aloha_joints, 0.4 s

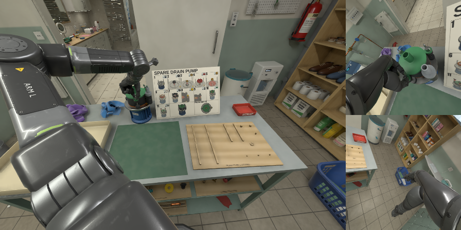R joints 6 125 30 105 117 -75 31, 376 -332 449, 0 0 -100, 100 0 0, 96, tips 15 -12 123, 21 106 124, 4 106 125, -13 107 122, -28 104 102. L joints 9 113 -17 107 75 -88 111, 318 603 203, 0 0 -100, 12 -99 1, 4, tips 16 -32 124, 16 -60 125, 6 -44 74, -10 -40 66, -21 -39 59. Torso joints 311. Base. Head 45 40. Camera 64 61 561, 52 54 -66, 71 -71 -2
[0.159, 1.971, -0.291, 1.863, 1.306, -1.539, 1.941, 0.05, 0.016, -0.032, 0.124, 0.016, -0.060, 0.125, 0.006, -0.044, 0.074, -0.010, -0.040, 0.066, -0.021, -0.039, 0.059, 0.098, 2.188, 0.523, 1.840, 2.038, -1.312, 0.538, 1.00, 0.015, -0.012, 0.123, 0.021, 0.106, 0.124, 0.004, 0.106, 0.125, -0.013, 0.107, 0.122, -0.028, 0.104, 0.102, 0.311, 0.000, 0.000, 0.000, 0.787, 0.699]

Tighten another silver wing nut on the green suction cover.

[0.531, 2.087, -0.717, 1.967, 1.280, -1.036, 1.353, 0.00, 0.016, -0.044, 0.120, 0.017, -0.049, 0.121, 0.006, -0.044, 0.068, -0.010, -0.040, 0.060, -0.020, -0.039, 0.055, 0.098, 2.188, 0.523, 1.841, 2.037, -1.312, 0.539, 1.00, 0.015, -0.012, 0.123, 0.021, 0.106, 0.124, 0.004, 0.106, 0.125, -0.013, 0.107, 0.122, -0.028, 0.104, 0.102, 0.312, 0.000, 0.000, 0.000, 0.786, 0.698]
